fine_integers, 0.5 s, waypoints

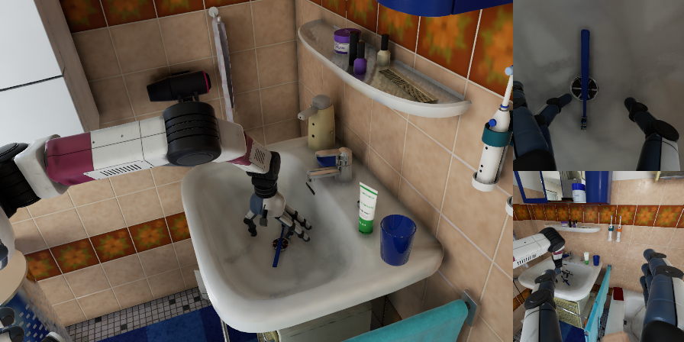R 438 10 535, 47 88 -7, 88 -46 10, 126, tips 0 -75 145, 23 74 147, 0 74 147, -23 74 147. L 388 645 36, 0 0 -100, -96 -27 0, 79, tips 0 49 145, 23 -103 129, 0 -48 146, -23 -103 129. Camera 825 -94 846, -43 70 -57, 88 47 -10
43846,1036,53477,-15965,-10680,-15794,12610,0,-7530,14510,2303,7362,14675,0,7362,14675,-2303,7362,14675,38776,64463,3634,-25060,18938,3,7916,0,4905,14498,2303,-10266,12894,0,-4780,14644,-2303,-10266,12894

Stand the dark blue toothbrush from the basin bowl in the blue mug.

43846,1032,53478,-15968,-10675,-15793,12610,0,-7528,14510,2303,7360,14675,0,7360,14675,-2303,7360,14675,38804,64483,1570,-25049,18933,-25,7940,0,4935,14496,2303,-10331,12815,0,-4863,14665,-2303,-10331,12815
